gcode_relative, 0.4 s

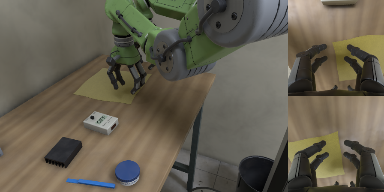R 460 -252 65, 0 0 -100, -100 4 0, 45, tips 18 -33 146, 18 29 146, -18 29 146, -18 -29 146. L 438 -62 66, 0 0 -100, 100 -5 0, 51, tips 18 35 146, 18 -32 146, -18 -32 146, -18 32 146. Camera 70 523 462, 39 -75 -54, -90 -44 -3

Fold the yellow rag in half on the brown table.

T1 G91 G1 X3.1 Y-0.4 Z-13.9 A0.1 B0.4 C8.1 S49.8
T1 M100 (index) 0.0 -0.1 1.0
T1 M100 (middle) 0.0 -0.1 1.0
T1 M100 (ring) 0.0 0.0 1.0
T2 G91 G1 X3.9 Y-11.5 Z-14.8 A0.1 B-0.1 C7.7 S49.9
